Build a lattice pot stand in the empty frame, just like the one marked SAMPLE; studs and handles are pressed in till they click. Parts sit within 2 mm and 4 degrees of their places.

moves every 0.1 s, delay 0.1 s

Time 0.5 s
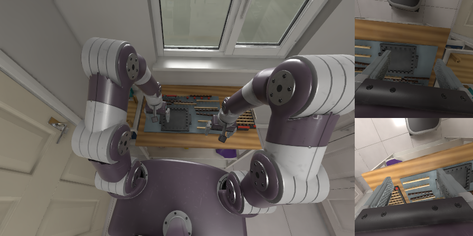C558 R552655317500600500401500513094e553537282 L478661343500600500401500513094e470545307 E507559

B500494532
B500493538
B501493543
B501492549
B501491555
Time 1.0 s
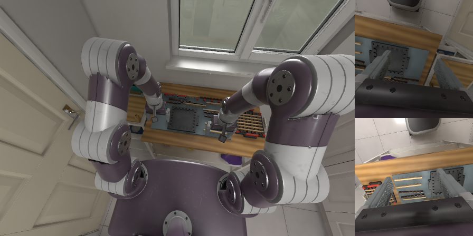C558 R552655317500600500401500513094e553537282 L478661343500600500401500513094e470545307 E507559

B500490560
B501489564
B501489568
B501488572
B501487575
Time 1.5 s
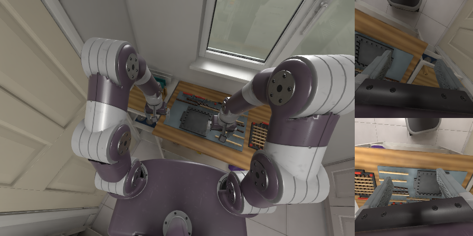C558 R552655317500600500401500513094e553537282 L478661343500600500401500513094e470545307 E507559

B501487578
B501487581
B501486584
B501486585
B501486586
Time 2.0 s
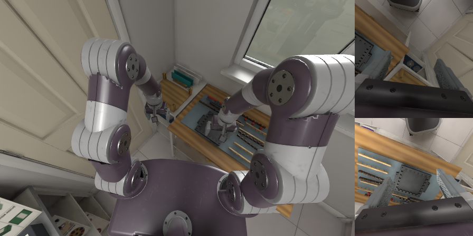C558 R552655317500600500401500513094e553537282 L478661343500600500401500513094e470545307 E507559

B502485587
B502485587
B501486586
B501486586
B501486585
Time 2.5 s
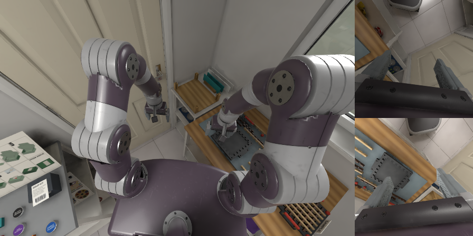C558 R552655317500600500401500513094e553537282 L478661343500600500401500513094e470545307 E507559

B501486583
B501486580
B501487577
B501488574
B501488571
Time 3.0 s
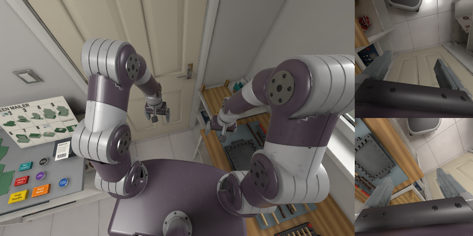C558 R552655317500600500401500513094e553537283 L478661343500600500401500513094e470545307 E507559

B501489567
B501489563
B501490558
B501491552
B501492547
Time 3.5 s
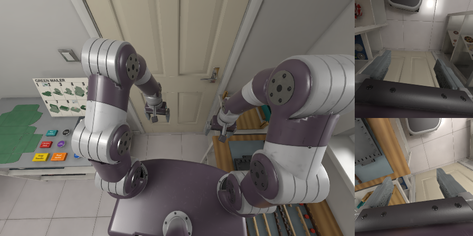C558 R552655317500600500401500513094e553537282 L478661343500600500401500513094e470545307 E507559

B500493542
B500494536
B500495530
B500496524
B500497517
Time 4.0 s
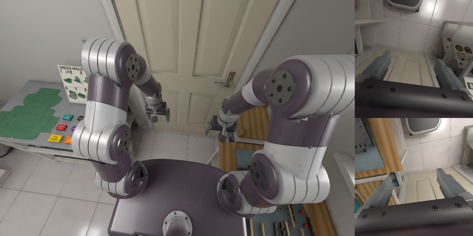C558 R552655317500600500401500513094e553537282 L478661343500600500401500513094e470545307 E507559

B500498511
hold
hold
hold
R500501499 L500501499
R500507499e500508500 L500507499e500508500
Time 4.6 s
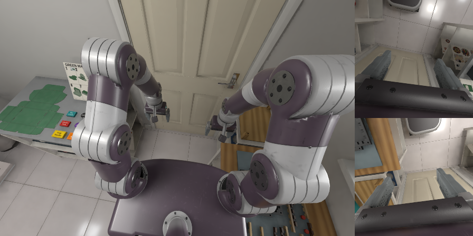C558 R552655317500600500401500513094e553537283 L478661343500600500401500513094e470545307 E507559

R500515499e500516499 L500515499e500516499
R500522499e500522500 L500522499e500522500
R500526499e500524504 L500526499e501524503
R500525499e500524504 L500525499e500524503
R500522499e500522501 L500522499e500522501
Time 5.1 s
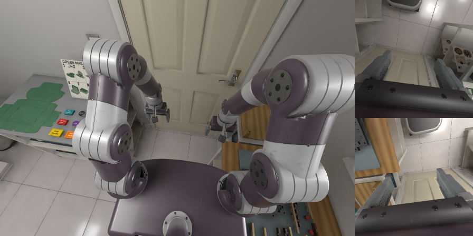C558 R552656317500600500401500513094e553539284 L478663343500600500401500513094e470547309 E507559

R500520499e500521500 L500520499e500521500
R499519498e500520499 L499519498e500520499
R499519499e500520499 L500519499e500520499
R500517499e500520497 L500517499e499519498
R500512499e500516494 L500511499e499515496
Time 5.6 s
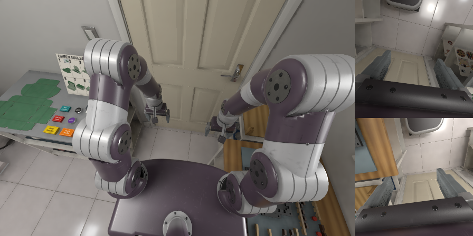C558 R552656317500600500401500513094e553539284 L478663343500600500401500513094e470547308 E507559

R500504499 L500504499e499507496
hold
hold
hold
hold
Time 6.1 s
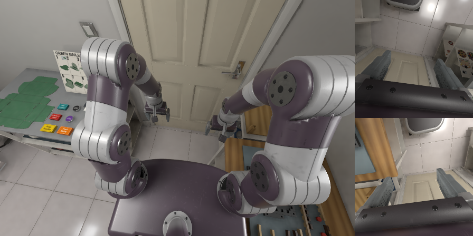C558 R552654317500600500401500513094e553537282 L478661343500600500401500513094e470545307 E507559

E497500
E482500
E457500
E425499
E394499
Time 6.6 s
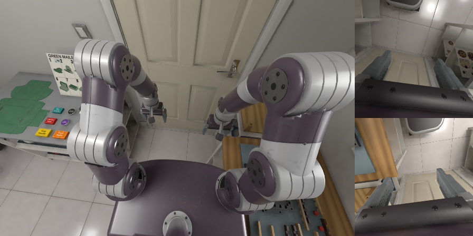C558 R543654322500600500400500503094e548537287 L467661340500600500400500503094e462545303 E501559

E368499
E349499
E339498
E338498
E347498
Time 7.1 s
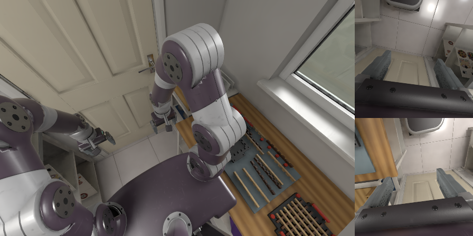C558 R471654324500600500424500435094e497537301 L402661287500600500424500435094e423545256 E459558

E364499
E389499
E420500
hold
hold
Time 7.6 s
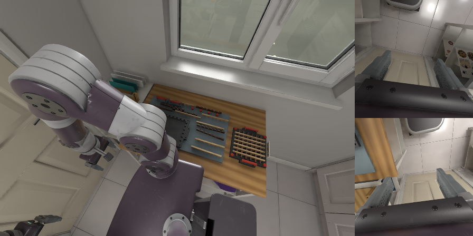C557 R420655286500600500478500403094e455537284 L387661215500600500478500403094e422545203 E423558

hold
hold
hold
hold
hold
R506501513500500500460
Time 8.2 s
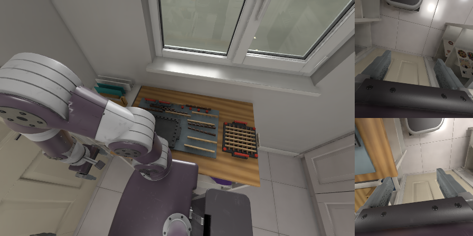C558 R418655282500600500482500402094e453537281 L388661210500600500482500402094e423545200 E420558

R512503527500500500460
R516506539500500500460 L501499500
R517510547501500500460
R519513550501500500464
R519515549
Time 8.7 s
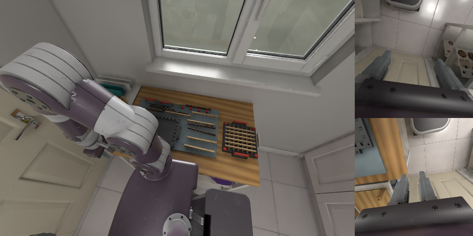C558 R425659303500600499482499402018e453539292 L388661210500600500482500402094e423545200 E420558

R520516549
R521516550
R522516550
R522516550
R522516550
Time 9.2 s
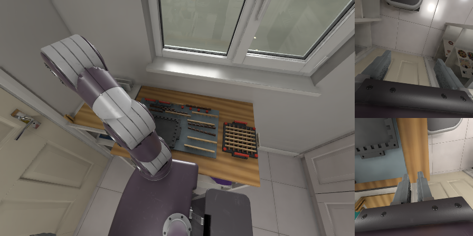C558 R435668329500600499482498402018e453546311 L388661210500600500482500402094e423545199 E420558

R522517550
R521518550
R521520550
R521521549
R521521548
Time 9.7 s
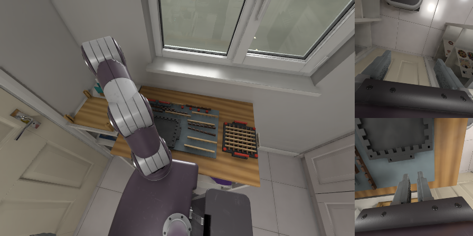C558 R446679355500600499482499402018e458557331 L388661210500600500482500402094e423545199 E420558

R520521549
R520521548
R521522549
R521522549
R519520542
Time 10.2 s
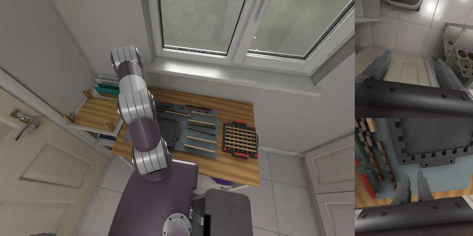C558 R456691380500600499482499402018e465573347 L388661210500600500482500402094e423545199 E420558

R515516533
R510512521
R505507511
R502503504501501500500
hold
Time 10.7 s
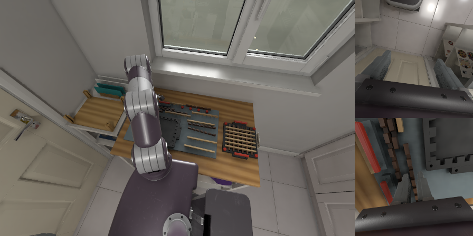C558 R460697391500600499482499402018e468582352 L387661209500600500482500402094e423545199 E420558

R501499500
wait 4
R500498498
hold
hold
hold
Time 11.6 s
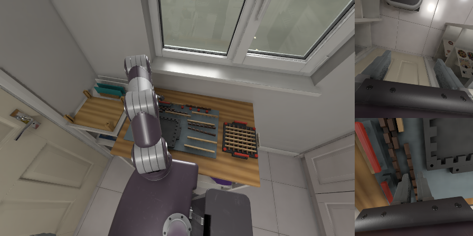C558 R460697391500600500481500402018e468582352 L387661209500600500482500402094e423545199 E420558

R501506501
R502514502
R502516501
R501513500
R500507499
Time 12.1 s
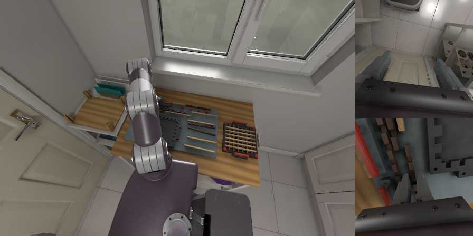C558 R461703391500600499481499402018e468588353 L387661209500600500482500402094e423545199 E420558

R500502499
hold
hold
R500499499500501500482
hold
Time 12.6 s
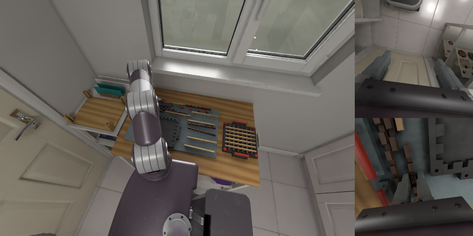C558 R460704392500600500481500402008e468588354 L387661209500600500482500402094e423545199 E420558

hold
R501499499
R501497499
R501487499
R502478496
R506478486
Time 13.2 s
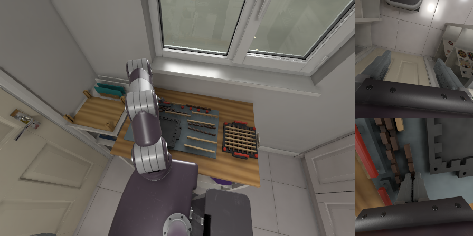C558 R461699391500600500480500402008e468584352 L387661209500600500482500402094e423545199 E420558

R510484473
R515489460
R518493452
R519494448
R518495448
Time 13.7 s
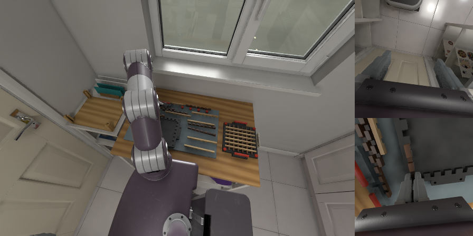C558 R468694371500600500480500402008e472572345 L387661209500600500482500402094e423545199 E420558

R518497449
R519500449500501500500e511490494 Le501500500
R520501449e512494497
R519502451
R516504456
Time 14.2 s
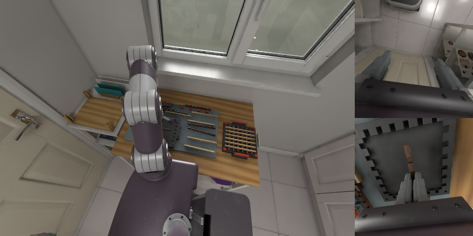C558 R477695345500600501480501402008e478568342 L387662210500600500482500402094e423546199 E420558

R513505463
R509505476
R504505487
R501503494499501500500
hold
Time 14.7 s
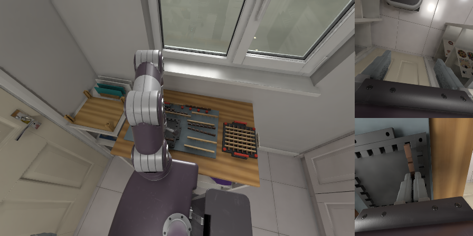C558 R481698333500600500479500402008e481571342 L387662210500600500482500402094e423546199 E420558

R501499499500500500500
hold
hold
R499503501501500502500
R498507502501500504500
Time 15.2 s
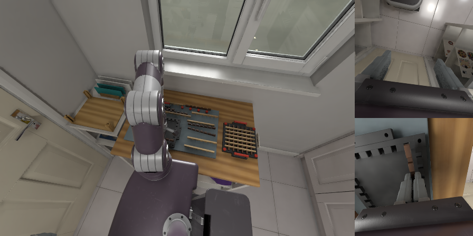C558 R481698334499600500479500402008e482572342 L387662210500600500482500402094e423546199 E420558

R499508501
R500506500501500502500
R503503499
R505501498500500500500
R504501498499500498500
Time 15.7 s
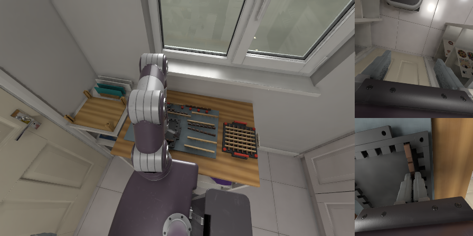C558 R482701334496600501479500402008e485575344 L387662210500600500482500402094e423546199 E420558

R501502499499500497500
R499503499499500497500
R499502499500500498500
hold
hold
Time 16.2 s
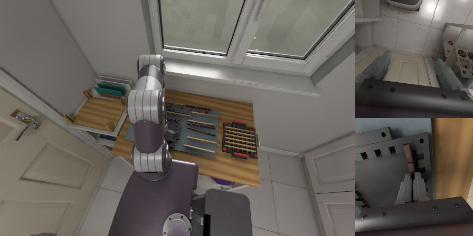C558 R481703334499600500479500402008e482576344 L387662210500600500482500402094e423546199 E420558

R500499499500500500515
R500499499500500500510
hold
hold
R500498499
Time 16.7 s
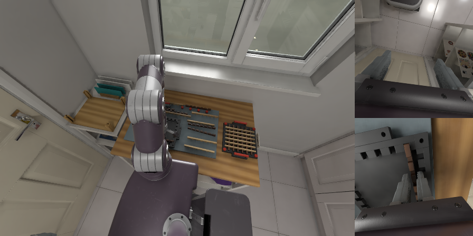C558 R481703334500600500479500402018e482576344 L387662210500600500482500402094e423546199 E420558

R500492499
R502485499
R514484500500501500500
R528487502
R540491504500502500500
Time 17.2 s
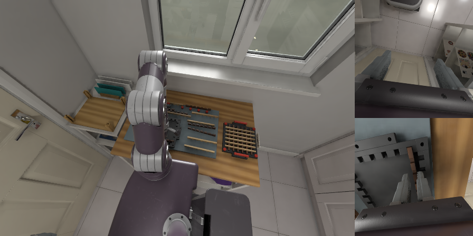C558 R487697335499600500478500402018e489570341 L388662210500600500482500402094e423546199 E420558

R547493506
R550495508500502499500
R551497508500503499500
R550499507500503499500
R550500507500502499500
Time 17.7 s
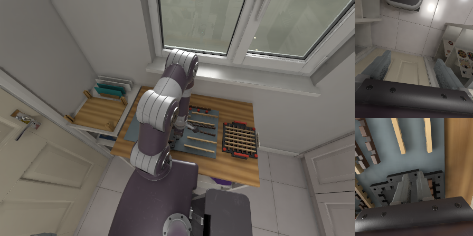C558 R513695338499600500474500403018e511568334 L387662210500600500482500402094e423546199 E420558

R550501508500502499500e530505485
R550502507500503500500e527508485 Le503502499
R551503508
R550504507501502499500
R543506505500502499500
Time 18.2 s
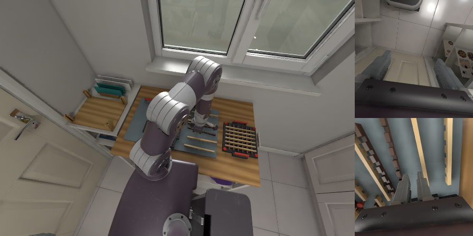C558 R539695342499600500470500404018e526571328 L387661210500600500482500402094e423545199 E420558

R535506505500502499500
R524505504
R513504502500501499500
hold
hold
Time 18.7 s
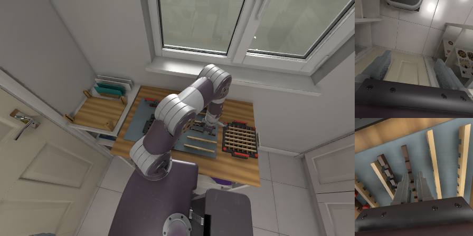C558 R550698344499600500468500405018e532576327 L387661210500600500482500402094e423545199 E420558

hold
hold
hold
R499500500
hold
hold
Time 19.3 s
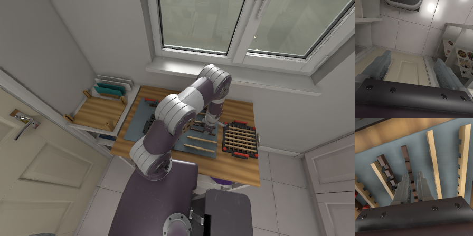C558 R550698344500600500468500405018e532576327 L387661210500600500482500402094e423545199 E420558

hold
R500501502
R501504505
R500509504
R499511501
R500508500
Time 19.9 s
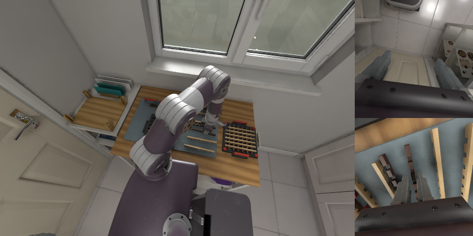C558 R550701346499600500468499405018e532579329 L387661210500600500482500402094e423545199 E420558

R500503500
R500501499
hold
hold
R500499499500500500482
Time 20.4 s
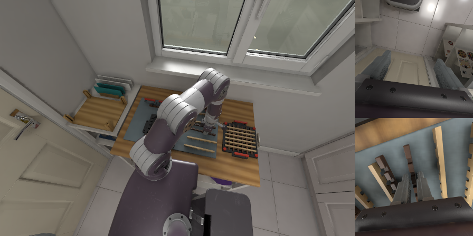C558 R550703346500600500468500405018e533581329 L387661210500600500482500402094e423545199 E420558

hold
R499499499
hold
R499496499
R499486499
R497476499
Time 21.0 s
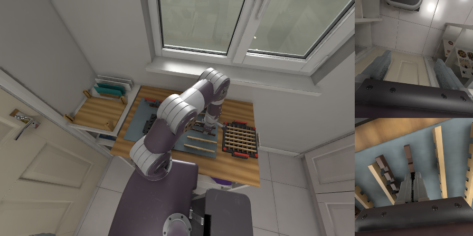C558 R550702346500600500468500405008e532578328 L387661210500600500482500402094e423545199 E420558

R487477498
R474484497500499500500
R461490496500498500500
R453493496500498500500
R450496496500497500500
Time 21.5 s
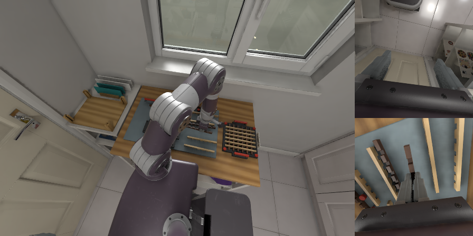C558 R537693345501600500470500405008e522569329 L387661210500600500482500402094e423545199 E420558

R450497496500497501500
R451498496500498501500
R450498495500498501500
R450499494500497501500
R451501493
